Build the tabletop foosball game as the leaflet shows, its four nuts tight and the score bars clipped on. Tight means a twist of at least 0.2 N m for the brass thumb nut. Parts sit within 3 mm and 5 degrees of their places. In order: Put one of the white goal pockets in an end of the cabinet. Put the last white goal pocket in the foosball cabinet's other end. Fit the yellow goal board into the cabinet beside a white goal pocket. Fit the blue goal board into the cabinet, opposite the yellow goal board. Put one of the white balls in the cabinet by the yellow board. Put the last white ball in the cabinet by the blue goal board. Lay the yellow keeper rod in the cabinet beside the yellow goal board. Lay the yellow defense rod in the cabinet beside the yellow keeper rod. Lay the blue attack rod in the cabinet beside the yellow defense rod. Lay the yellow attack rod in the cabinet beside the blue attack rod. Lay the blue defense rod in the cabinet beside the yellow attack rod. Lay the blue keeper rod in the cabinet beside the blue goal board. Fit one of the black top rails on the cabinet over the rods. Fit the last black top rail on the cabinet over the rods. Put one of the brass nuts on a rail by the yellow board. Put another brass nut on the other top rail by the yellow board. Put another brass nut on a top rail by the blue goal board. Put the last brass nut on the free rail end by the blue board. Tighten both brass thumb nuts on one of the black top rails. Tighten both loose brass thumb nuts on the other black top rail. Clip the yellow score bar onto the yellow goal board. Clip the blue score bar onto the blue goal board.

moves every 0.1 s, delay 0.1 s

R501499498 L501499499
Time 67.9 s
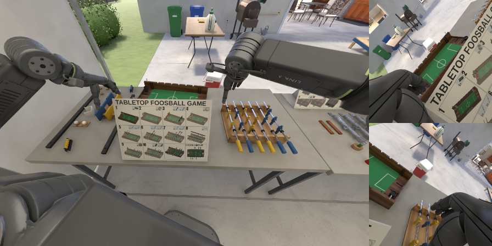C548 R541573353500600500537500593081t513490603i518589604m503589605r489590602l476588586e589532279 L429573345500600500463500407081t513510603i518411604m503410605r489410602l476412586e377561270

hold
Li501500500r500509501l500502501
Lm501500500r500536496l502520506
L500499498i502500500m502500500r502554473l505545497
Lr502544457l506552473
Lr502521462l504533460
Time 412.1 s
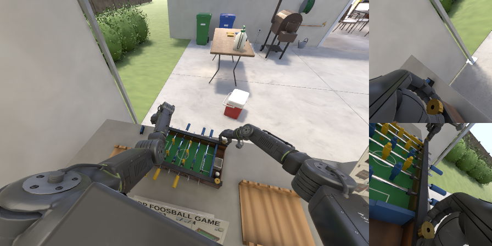C548 R560663354501600500432501573022t512519605i520554605m506554606r491534556l482533550e587587273 L454662393500600500590500457020t513479605i520447606m505446605r492466555l482467550e467607307

R501499496501540501500t501507499i500498500m500495499r500500499e513479502 L501499498500508500500t500488497m500506498r500500497
R500499495500540501500t501513497i499495498m499492498r500500497l501500498 L500498499500509500500t499487497i499506498m500506498l501500498
R499500495500546501500t501515496i499493498m499490497 L500498499500510500500r500500498l500500498
R499499497501554500500i499492497m499489495 L500498498500510500500m500507498r500500498
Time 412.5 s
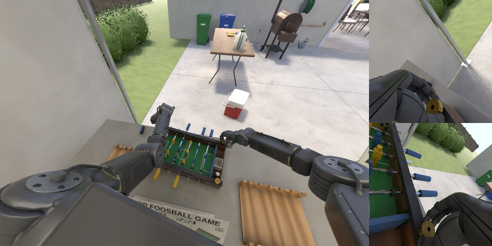C548 R561663354501600499470501595019t512524604i520555606m505555606r492534554l482533549e593581273 L455662393500600500586500449018t514478604i520447605m505447605r492466552l483467547e466609305

R500499498502562500500t502511497r500500498l501500498 L500498498500510500500r500500498l500500498
R501498498502566500500r500500498e473523506 L500499497500510500500r500500498
R500498498502568500500i498492498m500489496r500500498l500500498 L500499497500510500500t500487496r500500498l500499498
R500498498501569499500r500500498l500500498 L500499498501511500500t500486496i499507498m499508497r500500498
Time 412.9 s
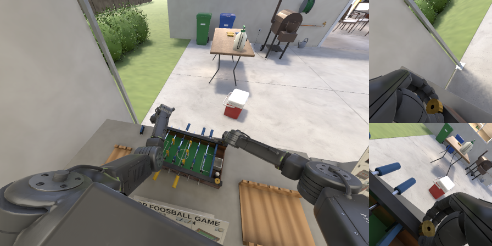C548 R561663354499600499536501593018t513524604i521555605m505554605r492534552l483533547e589587272 L454662392500600499580500440018t513477604i520447605m506446606r492466550l482467545e465612302

R500499497500569499500 L500499498501511500500t500485496r500499498
R500499496499568499500t501513496m500492497r500500498l500500498e430504525 L500498498500511500500l500499499
R499499495499552499500e440498521 L500498498500508500500t499486496
R499498496499531499500
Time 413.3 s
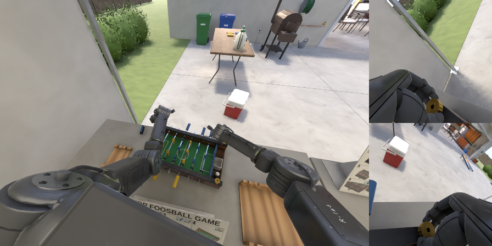C548 R561663354499600500590501543018t512522604i520553605m505552605r492534549l482533544e573591278 L455662393500600500572500430018t514477604i520447605m505446606r492465548l482465544e464614300

Rt502514496i498494498r500501498l500501499 Lr500499499
hold
Rt501509498i499495499m501495498
Rr500501499l500501500
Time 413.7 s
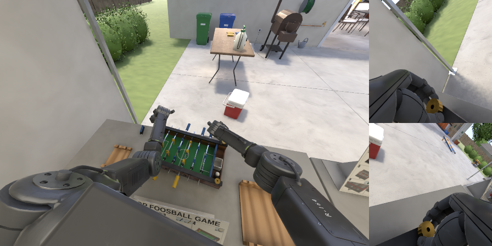C548 R561663354500600500596500527018t513523604i520554605m505553605r492535548l482534543e564590281 L455662392500600500570500429018t514477604i520447605m505447606r492464547l482465543e463615299

R500498497500499500500t500505499i499497499m500497499 L500498498500499500500t499491498i499505499m500505498
R500498497500497500500t500501500i499499500m499499500r500500501l500499500 L500498498500497500500t500498500i500501500m500501500
R500498497500493500500t500499500i499500500m499500500r500499500l500499500 L500498498500493500500t500501500i500499500m500499500
R500497497500486500500t500499500i500501500m500501500r500499500 L500498498500486500500t500501500i500498500m500498500
R500497498500475500500t500498499i500501499m500502499 L500497498500482500500t500502500i500498500m500498500
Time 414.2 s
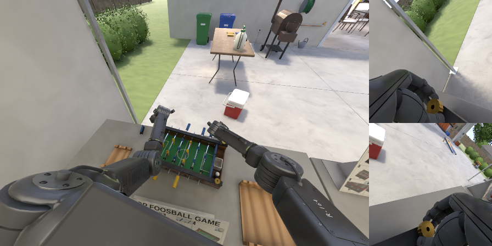C548 R561663354500600500596500529020t513522604i520556606m504554606r492535548l482534543e565590281 L455662392500600500572500431020t514479605i521446606m505446606r492464547l482465543e464614300

R501497498500460500500t500497500i500502499m500502499 L501497498500483500500t500502500i500497500m500497500
R501498499500447500500t500493500i499507499m500509499r500500502l501500501e551491484 L501497498500486500500t500507500i500492500m500492500r500500501l500500501
R500499498500439501500i499508500m501510500r500500505l501499504 L501497499500489500500t499507500i500492500m500491500r500503503l501502503
R500499498500436501500i500506500m501507500r500500504 L501498499500491500500t499504500r500502505l500502504
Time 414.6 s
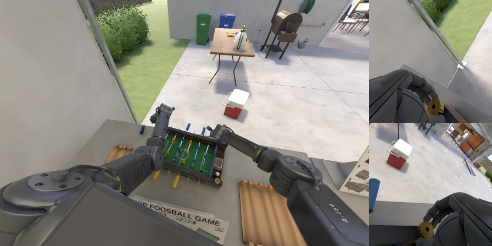C548 R561662354501600500578500562027t513519604i520559605m504558605r492534548l482534543e577590277 L455662392500600500584500445027t514482605i521442606m505442606r492464547l482465543e466611303

R500499497500435501500t499498500e540482485 L501498499500492500500i499497500r500501503l500501502
R500498498500436501500r500500502l500500501 L500499498500492500500m500500499r500500502l500500501
R500498498500441501500l500500501 L500499498500492500500r500500502l500500501
R500498499500447502500l500500501 L499499499500492500500
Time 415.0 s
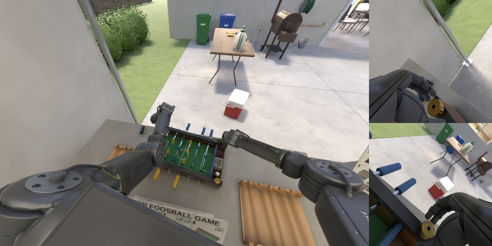C548 R560662354501600499517501598038t513514604i520565605m505565605r492534552l482533547e591584272 L455661393500600499589500454038t513486605i520436606m505435606r492466552l482467547e467608306

R501498501501454501500r500500502l500500501 L499499499500493500500r500500502l500500501
R502497503502459501500l500500501 L499500498500493500500r500500502l501500503
R501497504502460501500l500500502 L500501498500493500500
R501499501501456501500r500500501 L500501498501493500500
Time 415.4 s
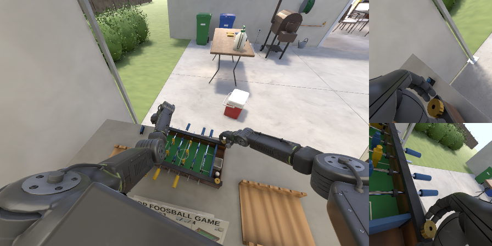C548 R560663354501600498462502593038t512514604i520565605m505565605r492534554l482533548e592579274 L455662392500600499592500461038t513486605i520435606m505436605r492466554l482467548e467606308

R500500499501453501500 L501502497500493500500
R498500497501463502500 L500501498500495500500
R497500497501478502500
R498499498501491501500 L499499498
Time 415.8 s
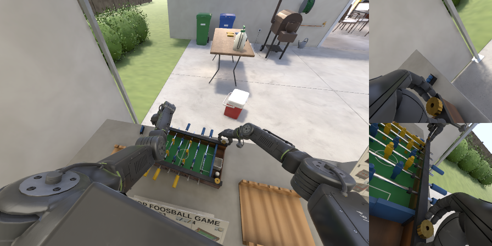C548 R561663355501600499424501565038t512514604i520565605m505565605r492534555l482533550e585587274 L455662392500600500595500469038t513486605i520435606m505436605r492466555l483467550e467604310

hold
hold
hold
R500499498
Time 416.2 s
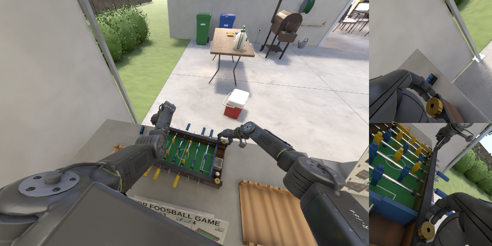C548 R560663354500600500419500559038t512514604i520565605m505565605r492534555l482533550e583588275 L455662392500600500595500469038t513486605i520435606m505436605r492466555l483467550e468604310

Rt500505500i500496500m500495500 Lt500494500i500506500m500505500
R499499498500502500500 L499498499500502500500
R499499498500503500500i500495500m500495500 L499498499500503500500t500494500i500506500m500505500
R499499498500504500500t500504500i500496500m500495500 L499498499500504500500t500495500i500506500m500505500
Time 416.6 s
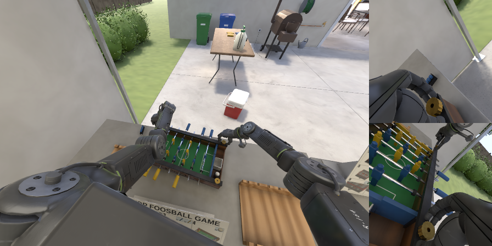C548 R560663354500600500420500560031t512518604i520561605m505561605r492534555l482533550e583588275 L455662392500600499595500469028t513481605i520440606m505440605r492466555l483467550e468604310

R500499498500505500500i500496500m500495500 L500498499500504500500t500495500i500506500m500505500
R500499498500505500500t500503500i500496500m500495500 L500498499501505500500t500495500i500506500m500505500
R500498498501506500500t500504500i500496500m500495500 L500498499501506500500t500500499i500502499m500505500
R500498498501506500500i500496500m500495500 L500499498501507500500m500505500
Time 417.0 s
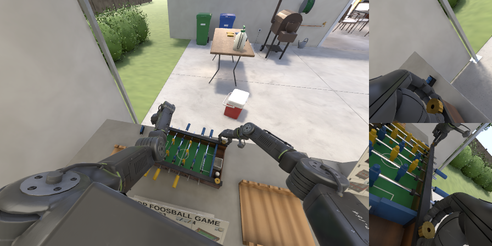C548 R560663354500600500423500564023t512521604i520556605m505555605r492534555l482533550e585588274 L454662393500600500593500464021t513478605i520445606m505445605r492466555l483467550e467605309

R500499498500514499500t500499500i500496500m500499499 L500499498500508500500t500492498i500505498m500501499
R500499498500525499500i500495500m500500499 L500499498500508500500t501485497i499508498m500503498r500500498l500500498
R500499497500535500500t501505499i499499500m500496499 L500499498500508500500
R500498497501539500500t501512497i499497498m500493498r500500498l500501499 L500499498500508500500r500500497
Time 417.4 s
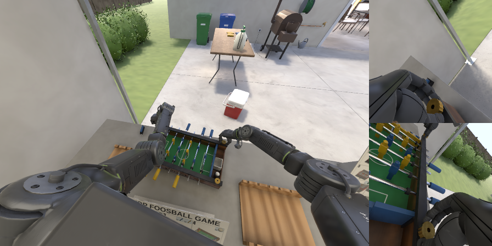C548 R560663355502600500436501577021t512520604i521553606m505554605r492534555l482533550e588586273 L455662392500600500590500456019t513477605i520446605m505446605r492466554l482467549e467608306

R500499496500539501500t502517496i498494497m500491497l501500498 L500499498500508500500l500500498
R499499496500542502500t502515496i499492497r500500497 L500499499500509500500t500488497i499508498m500504498r500500498
R498499496500550502500t502513497m499491496l501500498 L500499499500509500500r500500498l501500498
R499498497501559501500i499491498m499490496r500500498l501500498 L500499499500510500500
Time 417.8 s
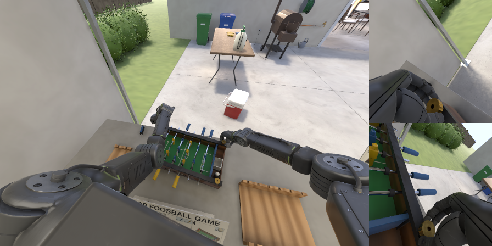C548 R561663354501600498476502597018t511524604i520555605m506555606r492534553l483533548e592579273 L454662392500600499585500448018t513477605i520446606m505446605r492467551l482467547e466610304

R499498498502565500500t503511497r500500498 L500498499501510500500t501486496i498509498m500505498r500500498l500500498
R499498499502568499500m500488495r500500498l500500498 L499498499501511500500t501485496m500506498r500500498
R499498499501569499500e455520515 L499498499501511500500l500500498
R500498498501569499500t503512497m500490496r499500498l500500498 L499499499500511500500t502484495i499510497r499499498l500499498
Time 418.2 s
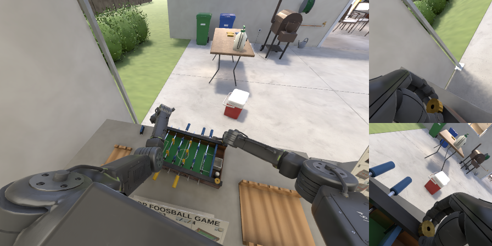C548 R560663354499600499544501590018t512524604i521554605m505554605r492534550l483533546e588587273 L454662393500600500579500438018t512477605i520446606m505446605r492467549l482467545e465612302

R499498497500569499500 L499499499500510500500
R499498496500561499500 L499499499500509500500
R498498496499542499500t503516496i498494498m499493497r500501498l500501499e448498516 Lr500499499l500499499
Lt501483495
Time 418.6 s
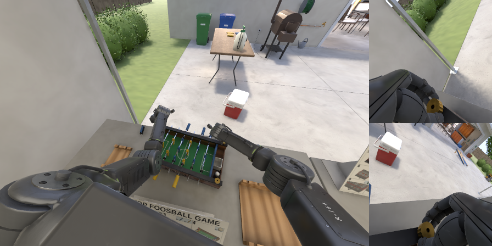C548 R561663354500600501593500538018t511522605i520553605m506552605r491534549l482533544e571591279 L454662393500600500571500430018t513477605i521446606m505447605r491466548l482466543e464614300

L500499499500501500500r500499500
hold
hold
R500498497500498500500t502511497i499493498r500501500 L500498498500498500500t501486496i498508498m500505498r500499500
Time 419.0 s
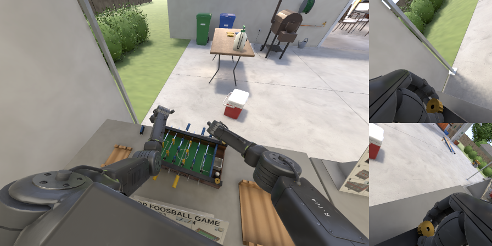C548 R560663354500600500596500527018t512523605i520554605m505553605r492535548l482534543e564590281 L454662393500600500570500429018t513477605i521446606m505447605r492465547l482465543e463614300

R500498497500495500500t501505499i500497499m500497499 L500498498500495500500t500494499i499503499m500502499
R500497498500488500500t500499500i500501500m500501500r500499500 L500498498500488500500t500501500i500499500m500499500r500501500
R500496498500480500500t499499500r500499500 L500498498500482500500t500501500m500499500r500501500
R500496498500464500500t499498500i500501500m500502500 L500497498500482500500t500501500i500498500m500498500
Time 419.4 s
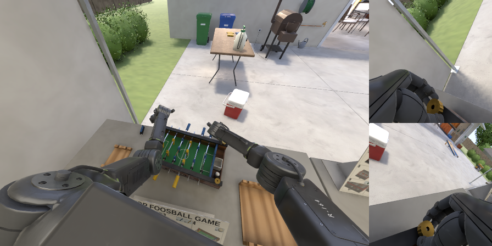C548 R561663354501600500594500534020t513522605i520556606m505554606r492534548l482534543e566590281 L455662392500600500575500434021t513478605i521445606m505446605r492465547l482465543e464614300

R500498498500450501500t499498500i500502500m500502500 L501497499500485500500t500502500i500498500m500497500
R500499498500440501500t500495500i500504500m500505500e553490482 L501497499500489500500t501504500i500495500m500495500
R500499499500436501500t500492500i499509499m500511499r500500502l500499503 L501498499500490500500t501509499i500491499m500491500r500501502l500500502
R500498499500435501500i500507500r500501504 L500498498500491501500t500506499r500501505l500501503
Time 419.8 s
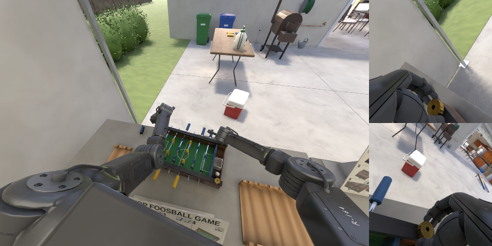C548 R560662354501600500563500578027t512519605i520560606m505558606r492534548l482534544e580589276 L454662393500600500585500448028t513482605i521441606m505442605r492465547l482465543e466610304

R500498498500435501500t500496500i500504500m500505500r500500504e532480491 L500499498500491500500i499495500l501502505
R500498498500440501500l500500504 L500499498500492500500m501498500l500501503
R500498498500446501500i500499500r500500502 L500498499500493500500t500499500r500500502
R501498500501453501500r500500502 L500499499500493500500r500500502l500500501
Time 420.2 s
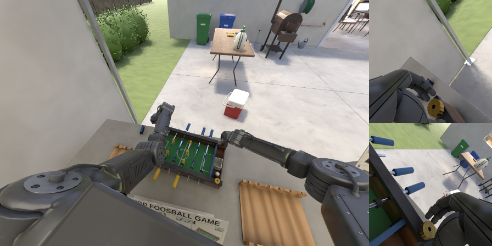C548 R560662354501600498497502600039t512514605i520565606m505565606r492534552l482533548e592583272 L455662393500600500590500457039t513487604i520435606m505435605r492466552l482467547e467608306

R501498502501458501500 L500500499500493500500
R501498503502461501500r500500502 L499501498500493500500r500500502l500500501
R500499502501458501500 L499500499500493500500l500500501
R500500500501453501500 L500500498500493500500l500500501
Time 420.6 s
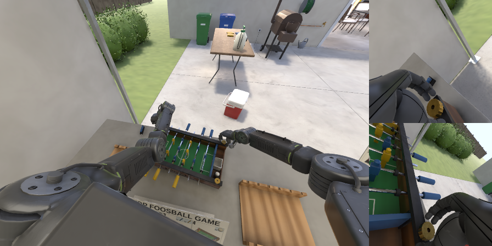C548 R560662354501600499451502587039t512514605i520565606m505565606r492534554l482533550e592580274 L455662393500600499593500464038t513486604i520435606m506435605r492466554l482467548e467606308

R499501498501459502500 L500499499500494500500r500500501l501501502
R498501497501473502500
hold
R499499497
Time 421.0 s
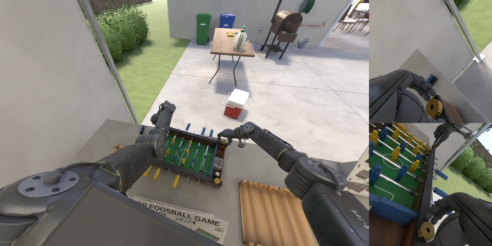C548 R560663354500600500421500561039t512514605i520565606m505565606r492534555l482533550e584588275 L455662393500600499595500470038t513486604i520435606m506435605r492466556l482468550e467603310

hold
hold
R501499498501501500500t500504500i500496500m501496500 L500499498500502500500t500497500i500504499m500503500
R500499498501503500500t500505500i500494500m501494500 L501499498500503500500t500496500i500506499m500505500
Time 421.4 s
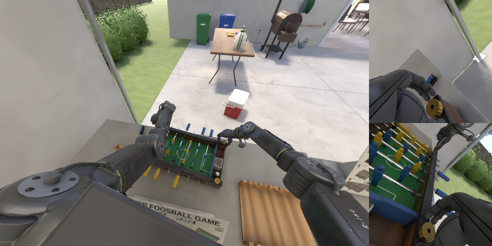C548 R560663354500600500419500559039t512514605i520564606m505565606r492534555l482533550e583588275 L455662393500600499595500470038t513486604i520435606m506435605r492466556l482468550e467603311

R500499498500504500500t500505500i500494500 L501499498500504500500t500496500i500505500
R500498498500504500500t500505500i500494500m500494500 L501499497501504500500t500496500i500504500m500505500
R501498499500504500500t500505500i500494500m500494500 L500499497501504500500t500497500i500504500m500505500
R501499499500505500500t500505500i500494500m500494500 L500499498500505500500t500497500i500505500
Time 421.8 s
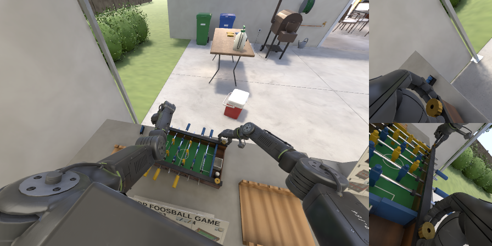C548 R560663354500600500422500562025t512520605i520557606m506558606r492534555l482533550e584588274 L455662393500600500594500466027t513481604i520441605m506441605r492466556l482468550e467604310

R500499498500506500500t500501500i500494500m500494500 L500498499500506500500t500497500m500505500
R500500498500509500500i500499500m500494500 L500499499500507500500t500496500i500504500m500505500
R500500498500519499500t501507498i499496498m499497498 L501499498500508500500i500499500m500499500
R501500498500531499500t501514497i499494498m499495497r500500498l501500498 L501499498500508500500i500501499m500501499
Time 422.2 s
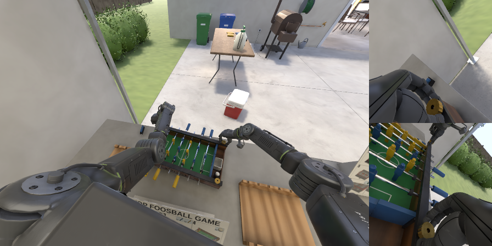C548 R560663355500600500427500568021t512520605i520553606m506553607r492534555l482533550e586588274 L455662393500600500591500459021t513479604i520445605m506445606r492466556l482468550e467606308

R501499498500539499500t502518495i499492498m499493496 L501498498500508500500t500492498i499504499m500504498r500500498l500499499
R501499497501541501500i499492498r500500498e512478504 L500499498500509500500t500487496i499508498m499508497l500500498
R500499497501540501500t501515496r500500498l500500498 L500499499501509500500t500487496r500500497
R499500497501546501500r500500498 L500499499501509500500t500487496i499509498m499508497l501500498
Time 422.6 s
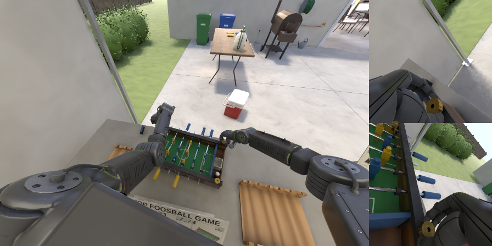C548 R561663355502600499461501592018t513523604i521553606m505554605r492534553l483533548e592581273 L455662393500600499587500451019t514477604i520445605m505446605r492466554l482467549e467609306

R500499497501553501500i498491497r500500498l500500498 L500499498501509500500t500486496i499508498m500507498r500500498l501500498
R501499498502561500500 L500498498500510500500r500500498
R502499498502566500500t503513496m500490496r500500498l501501498e474523505 L500498498500511500500r500500498l500500498
R502499498501568499500 L500499498500511500500
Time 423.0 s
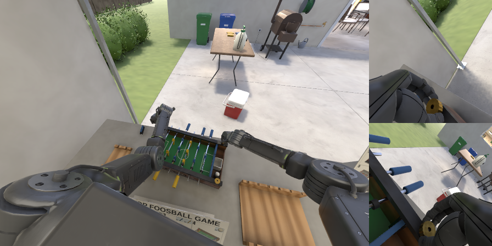C548 R560663354500600499517501598018t512524604i520553606m505555606r492534551l482533546e591584272 L455662392500600500581500442019t514477604i520446605m505446605r492467552l483467547e466611303

R501499498501569499500 L500499498500511500500r500500498l500500498
R501499497500569499500r499501498l500500499 L500499498500510500500
R500499497500568499500 L501499498500510500500
R499499496499552499500t501516496i499493498m500494498 L501499498500508500500t499486496r500499498l500499499
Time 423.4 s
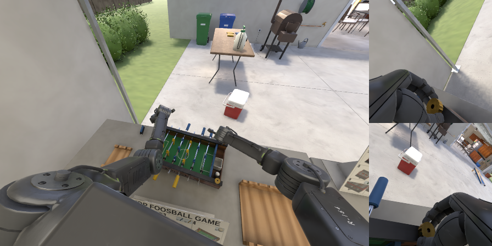C548 R561663355499600500581500559018t513522605i520552605m505553605r492535549l483534544e578590276 L455662392500600500574500433019t514477604i520446605m505446605r492467550l482467545e465613301

R499499495499531499500
Rt502517495i499494498r500501499l500501499
Rt502515496m499492497
hold
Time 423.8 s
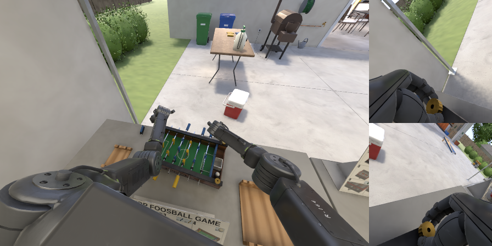C548 R561663354500600500596500527018t512523604i521552606m506554606r491535548l482534543e564591280 L455662392500600500570500429019t513477604i520446605m505446605r492466548l482466544e464614299

R500499496 Lr499499499l500499499
Rt501509498i499495499m500495498 L500499498500499500500t500492498i499505499m500504499
R500498496500497500500t500502500i500499500m500499500 L500498498500497500500t500499500i500501500m500501500r500501500l500500501
R500498497500493500500t500499500i500501500m500501500e509496500 L500498498500493500500t500501500i500499500m500499500r501501501l500501501
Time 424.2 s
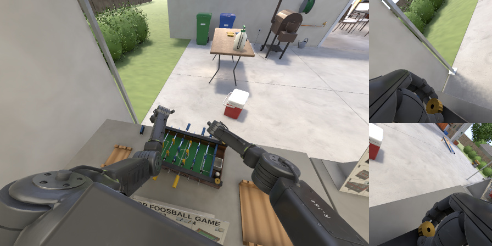C548 R561663354501600500596499527018t513523605i521553606m505554606r491536547l482535543e563591280 L455662392500600499570500429019t513477604i520446605m505446605r491465547l482465543e464614299

R501497497499486501500t500499500i500501500m500502500 L500498498500486500500t500501500i500498500m500498500
R501497497499475501500t499498500i500502500m500502500 L501497499500482500500t500502500i500498500m500498500
R501497498499460501500t499498500m500503500 L501496499501483500500t500502500i500497500m500497500
R501498498500447500500t499493499i499508499m500507499r500500501l500499502 L501496499501486500500t500507500i500492500m500492500r500500501l500500501
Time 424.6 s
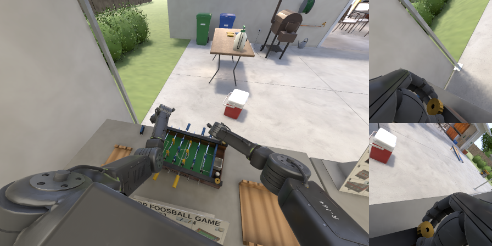C548 R561662354500600500590500544023t513520605i521556606m505557606r491536547l482535543e569591280 L455662392500600499580499440024t513480604i520443606m505443606r493466548l482466544e465612302

R500499498500439500500t500492499i499509499m500508499r500499503l500499503e552490481 L500497499500489500500l501501502
R500499497500436501500t500495500r500497504l501498504 L500498499500491500500r499500504l501501504
R499499498500435501500r500499505l500499504 L500498499500491501500
R499499498500437501500e530480491 L500499498500492500500
